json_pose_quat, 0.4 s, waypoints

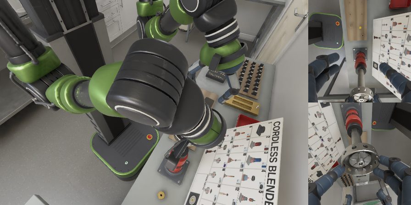R 479 -73 1105, -15 42 -90, -98 -16 9, 55, tips 0 -36 145, 12 41 147, -12 32 146. L 457 42 1123, 0 0 -100, 100 2 0, 73, tips 0 45 146, 12 -45 147, -12 -44 147. Base. Camera 521 -265 1434, -38 47 -79, 78 63 0
{"right": {"position": [0.479, -0.073, 1.105], "rotation": [0.111, -0.734, 0.640, 0.197], "gripper": 0.055, "thumb": [0.000, -0.036, 0.145], "index": [0.012, 0.041, 0.147], "middle": [-0.012, 0.032, 0.146]}, "left": {"position": [0.457, 0.042, 1.123], "rotation": [0.001, 0.700, 0.714, -0.001], "gripper": 0.073, "thumb": [0.000, 0.045, 0.146], "index": [0.012, -0.045, 0.147], "middle": [-0.012, -0.044, 0.147]}, "base": [0.000, 0.000, 0.000]}

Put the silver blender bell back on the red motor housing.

{"right": {"position": [0.479, -0.073, 1.095], "gripper": 0.039, "thumb": [0.000, -0.014, 0.140], "index": [0.012, 0.014, 0.142], "middle": [-0.012, 0.016, 0.142]}, "left": {"thumb": [0.000, 0.046, 0.146], "index": [0.012, -0.044, 0.147]}}
